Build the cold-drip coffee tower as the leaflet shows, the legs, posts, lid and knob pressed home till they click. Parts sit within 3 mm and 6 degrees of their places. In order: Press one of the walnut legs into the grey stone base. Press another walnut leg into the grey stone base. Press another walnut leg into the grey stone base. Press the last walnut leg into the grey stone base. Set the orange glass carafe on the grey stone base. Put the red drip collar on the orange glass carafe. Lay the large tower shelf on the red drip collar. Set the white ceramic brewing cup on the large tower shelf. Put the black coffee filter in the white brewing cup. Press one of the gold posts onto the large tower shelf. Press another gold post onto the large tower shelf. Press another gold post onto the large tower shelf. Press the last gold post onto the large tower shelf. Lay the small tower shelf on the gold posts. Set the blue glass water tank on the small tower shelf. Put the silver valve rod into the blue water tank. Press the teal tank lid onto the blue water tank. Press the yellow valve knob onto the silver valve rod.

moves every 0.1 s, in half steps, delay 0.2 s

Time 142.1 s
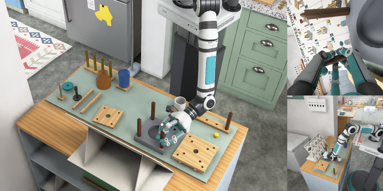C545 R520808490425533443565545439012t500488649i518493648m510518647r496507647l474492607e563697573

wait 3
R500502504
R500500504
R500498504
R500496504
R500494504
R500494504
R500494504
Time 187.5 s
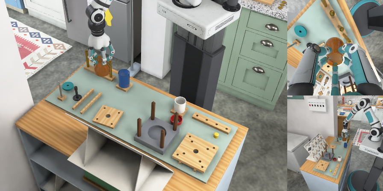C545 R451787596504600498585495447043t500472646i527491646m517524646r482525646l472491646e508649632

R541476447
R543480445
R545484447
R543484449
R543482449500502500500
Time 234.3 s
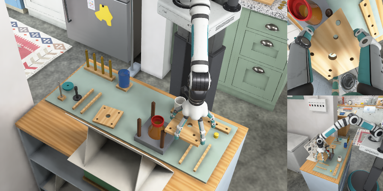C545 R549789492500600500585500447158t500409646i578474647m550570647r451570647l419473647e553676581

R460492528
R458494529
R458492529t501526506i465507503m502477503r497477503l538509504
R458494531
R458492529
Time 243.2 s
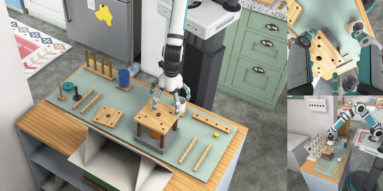C545 R529784526500600500584500446142t500417647i573476647m545562647r455562647l426476647e543653600

R531498544t500510500i490503500m493491500r506491500l511504500
R529498544t500510500i490503500m493491500r507491500l511504500
R527500547t500510500i490504500m493491500r507491500l511504500
R527500549t500509500i489504500m493491500r507491500l511504500
R527502547t500509500i489504500m493490500r507491500l511504500
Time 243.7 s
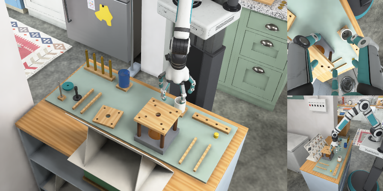C545 R536784538500600501584500446112t500430647i558481647m536549647r464549647l442481647e547647607

R524510541t500509500i489503500m493490500r507491500l511504500
R520522535t500509500i493502500m494491500r506491500l510503500
R514536525t500510500i494502500m497496500r503495500l505501500
R507546516t500511500i495502500m498497500r503497500l504501500
R505550510t500511500
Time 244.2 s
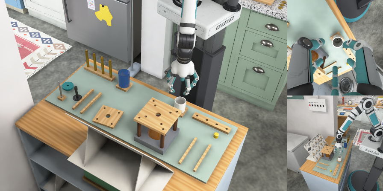C545 R543787549500600501584500446080t500445647i543486647m526536647r474536647l458487647e550644611

R504550508t500503499i495502499m497496499r503496499l505502499
R502548508t500508498i487504496m492489496r508489496l513504496
R500546506t500503500i501500500m500500499r499500500l500499500
R500538504t500506499i496501499m498497499r502497499l504501499
R500526502t500500501i507498502m504506502r496506502l493498502
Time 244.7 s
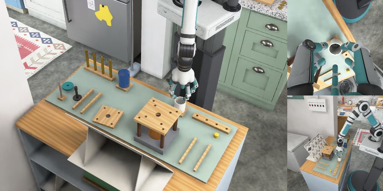C545 R545801551500600501584500446062t500457646i535489646m521530646r479530646l465489646e549650602

R502512502i504498501
hold
R500498504i502499500
hold
hold
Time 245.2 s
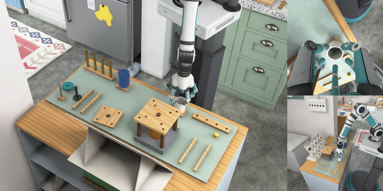C545 R545807551500600501584500446064t500460647i537488647m523532646r477532647l462488647e549654598

hold
R500504504
R502510504
R502514502
R500516502
R500518502
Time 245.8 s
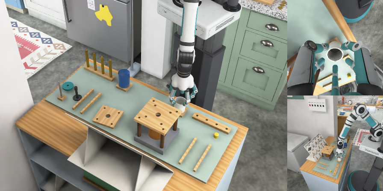C545 R545809551500600501584500446065t500460647i538487647m523532647r477533647l462488647e549655597

R500518502
R500518502
R500518502
R498514502
R498508504
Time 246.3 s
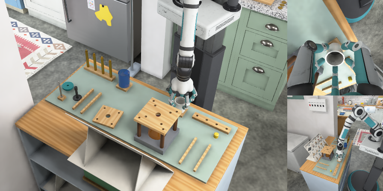C545 R545814551500600501584500446065t500460647i538487647m523532647r477533647l462488647e549659594

R500504504
hold
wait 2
Rt500504500i497501500m498497500r502496500l503501500
Rt500506500i495502500m497496500r503495500l505501500
Rm497496500
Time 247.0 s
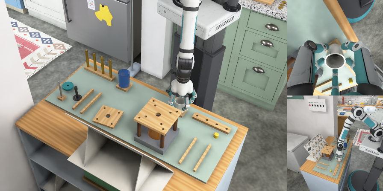C545 R545816551500600501584500446065t500460647i538487647m523532647r477533647l462488647e548661592

Rt500506500i495502500m497496500r504495500l505502500
Rt500505500i495502500m497496500r504495500l505502500
Rt500506500i495502500m497496500r501499500l505502500
Rt500502500i499500500m499499500r502498499l501500500
Rt500506497i493502497m495493497r506491496l507503497
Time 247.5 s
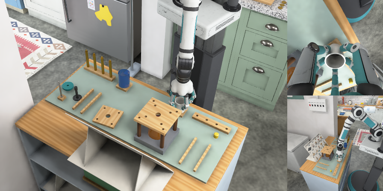C545 R545816551500600501584500446052t500467647i532490647m520528647r480528648l468489647e548661592

Rt500511495i486504494m491487494r511485493l514505494
Rt500515493i481506491m488483491r513481490l519506491
Ri482506492r513482491
Ri483506492
Rm488485492
Rl517506493
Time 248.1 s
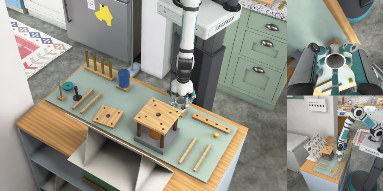C545 R545817551500600501584500446049t500469646i530490646m520526647r481527647l470490646e548661592

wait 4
R500492502
R500488502
R500486504i484507492m487485491r512482491
R500486504
R500486502
R500486502
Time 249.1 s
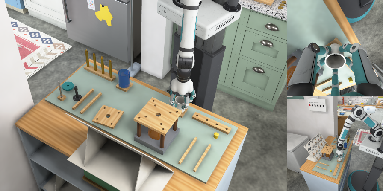C545 R545815551500600501584500446049t500469646i530490646m519526647r481527647l469490646e549659593

R500486502
R500484502
R500476502
R500466502
R500452502
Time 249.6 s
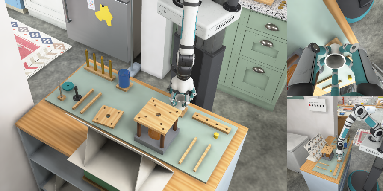C545 R545812551500600501584500446049t500469646i530490646m519526646r480527647l469490646e549657595

R500442502
R500438502
R498438502
R498438500
R498438502
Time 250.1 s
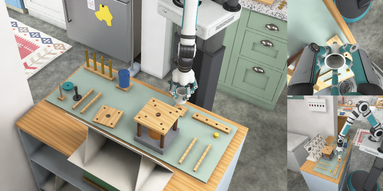C545 R545799551500600501584500446049t500469646i530490646m519526646r480527647l469490646e550649604

R498438502
R498438502
R496440498
R494444492
R483458479i485507494m487486492r513483491l518506492
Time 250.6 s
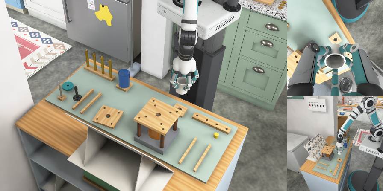C545 R544782550500600501584500446049t500469646i530490646m519526646r480527647l469490646e551641615

R470474466
R465488458
R465496454
R465496454
R465494456
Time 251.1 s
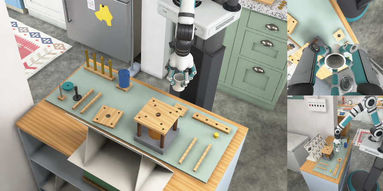C545 R539773543500600501584500446049t500469646i530491646m519527646r480527647l469490646e549641616

R463496456
R463498456
R463498456
R463496456t500513495i484506493l517507492
R463496454
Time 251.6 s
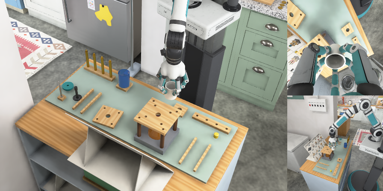C545 R529773529500600501584500446049t500469646i530491646m519527646r480527647l469490646e545647608

R463498454
R465504456
R470510460
R480516473
R489518489
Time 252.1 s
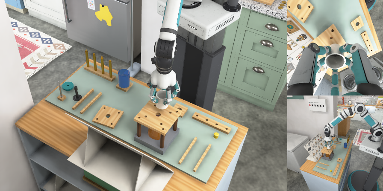C545 R519773516500600501584500446049t500469647i530491646m519527646r480527647l469490646e540655599

R496512500
hold
hold
hold
hold
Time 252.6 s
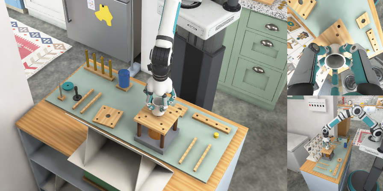C545 R516777512500600501584500446049t500469647i530491646m519527646r480527647l469490646e538659595

R500500504498500500500
R500502504
R500504504
R500504504498500500500
R500504504
R500502504m488485492l517508492
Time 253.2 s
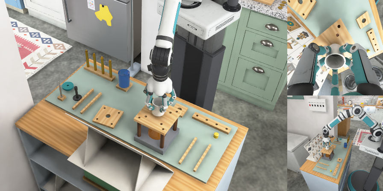C545 R516778512500600500584500446049t500469647i530491646m519527646r480527647l469490646e538659595

R500502502
R500502502
R500502502
R500502504
R502502504
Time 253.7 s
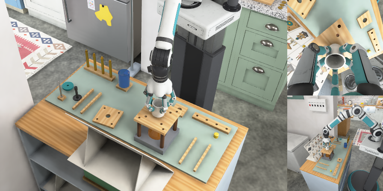C545 R516780512500600499584500446049t500469647i530490646m519526646r481527647l469490646e538660594

R502502504
R500500504
hold
hold
hold
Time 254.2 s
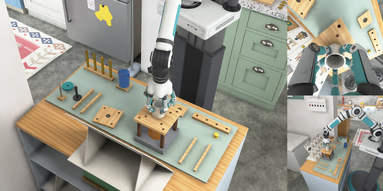C545 R517781512500600499584500446049t500469647i530490646m519526646r481527647l469490646e538660594

R500500502
Ri485507493m487486491
R500502502
hold
R502502504
hold
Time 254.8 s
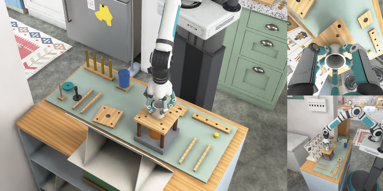C545 R517782512500600499584500446049t500469646i530491646m519527646r481527647l469490646e538661594

R500500502
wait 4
Rt500506497i492504497m493492496r507491496l509504496
Rt500499500i499500500m500499500r500499500l501500500
Ri501500500m500501500r500501500l499500500
Rm500501500
Rt500499500i501500500m500501500r500500499l499500500
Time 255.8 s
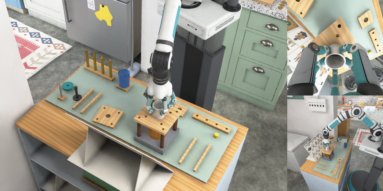C545 R517782511500600499584500446052t500467647i531490646m520528647r480528647l468490647e538661593

Rr499500500
Rt500495500i504499500m502504500r497503500l495499500
Rt500495500i506498500m503504500r497504500
R500498504i505498500r498503500
Ri502499500m501501500r500501499l499499500
Rm500499500
hold
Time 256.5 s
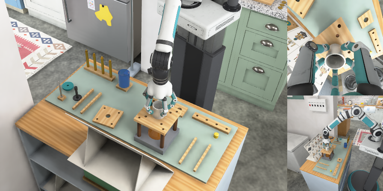C545 R517782512500600499584500446063t500462647i537488647m523532647r477532647l463489647e538661593

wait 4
R500476504
R496456506
R479450517
R458456533
R440470544
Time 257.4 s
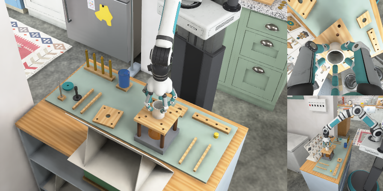C545 R516777512500600499584500446062t500462647i537488647m523531647r477532646l463488647e538659595

R431486550502500500500
R427494550
R427496550
R429502550
R429506552
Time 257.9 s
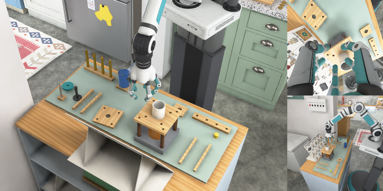C545 R498771523500600500584500446062t500462647i537488647m523531647r477532646l463488647e532654603

R429512550
R429514546
R429518546
R429520548
R429522548
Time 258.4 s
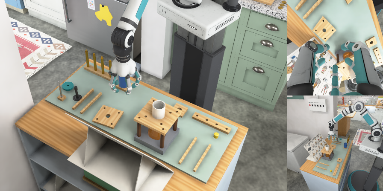C545 R478775536500600500584499446062t500462647i537488647m523531647r477532646l463488647e524654607

R429522548
R429520550
R429520550
R429518548
R429518546
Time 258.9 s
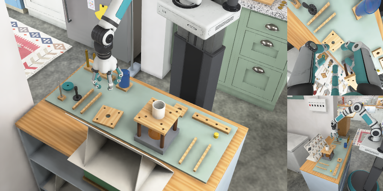C545 R458781548501600500584500446062t500462647i537488647m523531647r477532646l463488647e514657610

R428516544
R428516544
R429516548
R431518550
R433524550
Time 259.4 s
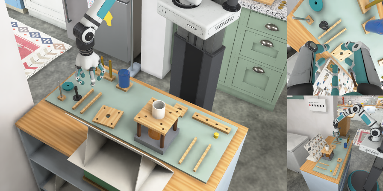C545 R439786560501600500584499446062t500462647i537488647m523531647r477532646l463488647e503663613

R435534546
R448552535
R467564524
R483558515
R490540509
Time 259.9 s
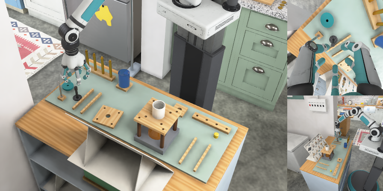C545 R422797571501600500584499446062t500462647i537488647m523531647r477532646l463488647e492673616

R496520504
hold
hold
R502496502
hold
hold
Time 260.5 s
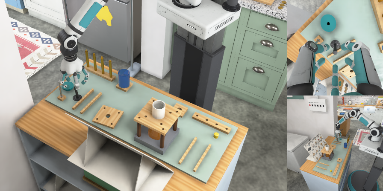C545 R420805572500600500584500446062t500462647i537488647m523531647r477532646l463488647e488680616

hold
hold
hold
R502500502
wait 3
R502502502t500504500i497501500m498497500r501498500l503501500
R502506502t500508500i494502500m496494500r503495500l507502500
R502510502t500510500i491503500m494492500r505492500l510503500
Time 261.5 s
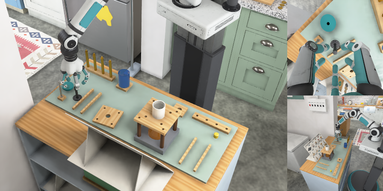C545 R420805572500600500584500446061t500462647i537488646m523531647r477532646l463488647e488680616

R502514502t500511500i489503500m493491500r507491500l511504500
R502516502t500506500i489504500m493491500r507491500l511504500
R502516502t500506500i495502500m497496500r503496500l505502500
R502514502i495502500m497496500r503496500l504501500
R502514502t500503499i497501499m498497499r502498499l504501499
